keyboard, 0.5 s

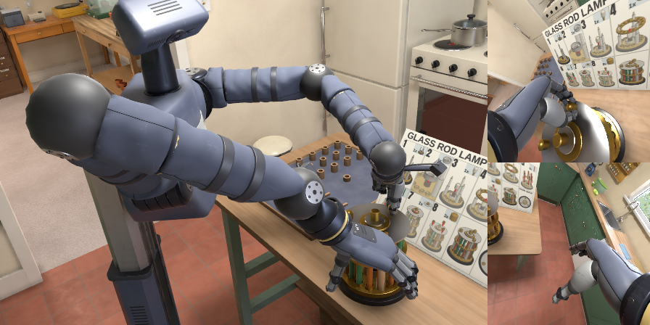R 143 552 541, 0 100 0, 100 0 -3, 96, tips 15 -12 123, 21 106 124, 4 106 125, -13 107 122, -28 104 102. L 299 689 926, 0 100 0, -32 0 -95, 13, tips 16 -30 124, 24 -58 125, 6 -59 125, -10 -43 56, -22 -42 51. Base. Camera 892, -5 49 87, 99 11 0

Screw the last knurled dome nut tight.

L> d1 e21 x12 thumb 0 -1 0 middle 0 1 1
